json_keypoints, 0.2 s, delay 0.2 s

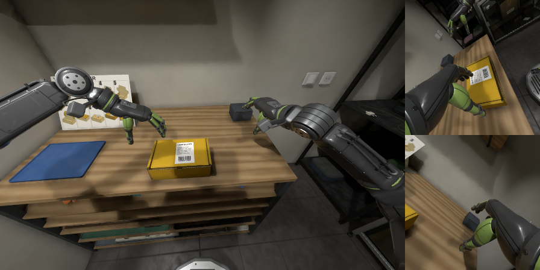R 542 -186 214, 51 13 -85, 82 22 52, 93, tips 15 -7 124, 24 101 126, 6 101 126, -10 40 66, -21 39 60. L 456 188 197, 0 -7 -100, -30 95 -7, 92, tips 15 8 124, 21 -99 126, 4 -100 126, -13 -100 122, -28 -100 105. Base. Head 0 40. Camera 107 0 499, 77 0 -64, 0 -100 0
{"right": {"points": [480.7, -201.8, 316.0, 494.9, -198.5, 184.1, 588.1, -173.8, 243.3], "thumb": [15.0, -7.1, 124.4], "index": [24.1, 101.3, 125.8], "middle": [6.4, 100.9, 125.7], "ring": [-9.9, 40.2, 65.6], "little": [-21.4, 39.1, 59.6]}, "left": {"points": [456.6, 196.6, 316.5, 439.1, 240.9, 192.9, 473.0, 134.6, 200.7], "thumb": [15.0, 7.6, 124.4], "index": [21.2, -98.6, 125.9], "middle": [3.9, -99.9, 125.9], "ring": [-12.7, -100.2, 121.8], "little": [-27.7, -99.5, 104.9]}, "base": [0.0, 0.0, 0.000], "head": [-0.001, 0.697]}

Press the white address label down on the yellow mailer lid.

{"right": {"points": [478.7, -217.7, 322.0, 492.6, -214.3, 190.0, 585.6, -187.8, 249.3], "thumb": [15.1, -7.3, 124.4], "index": [24.0, 101.2, 126.0], "middle": [6.3, 101.4, 125.6], "ring": [-10.0, 40.7, 65.1], "little": [-21.2, 39.1, 59.7]}, "left": {"points": [455.7, 279.8, 329.1, 436.7, 318.2, 203.4, 484.2, 215.4, 216.5], "thumb": [15.0, 8.0, 124.8], "index": [21.2, -101.5, 125.1], "middle": [4.0, -101.0, 125.7], "ring": [-12.9, -101.3, 121.5], "little": [-27.5, -101.1, 104.3]}, "base": [0.1, 0.1, 0.000]}
